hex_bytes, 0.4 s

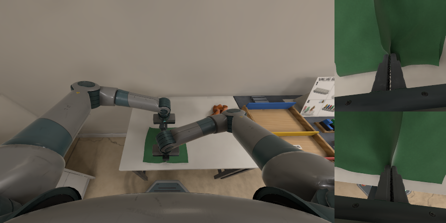R -8 699 188, -1 100 0, 100 1 2, 3. L -18 698 375, 0 100 0, -100 0 -2, 3. Base. Head 0 52. Camera 716, 0 79 61, 100 0 0

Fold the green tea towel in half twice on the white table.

8087DF62B800800800FFF7F580262D800800800F3F800800800800800
